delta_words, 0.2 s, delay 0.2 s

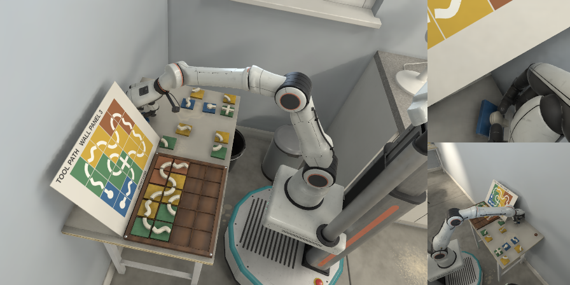R -211 910 860, -11 96 24, -97 -6 -22, 9, tips 25 45 154, 25 86 156, 9 64 89, -14 60 80, -31 59 72. Base. Camera 930, 9 77 63, 99 -11 0

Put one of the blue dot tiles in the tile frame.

R right 37 up 38 near 1 ccw 1 close 9t501506498i501493497m500500500r499500500l501500500 B500500500
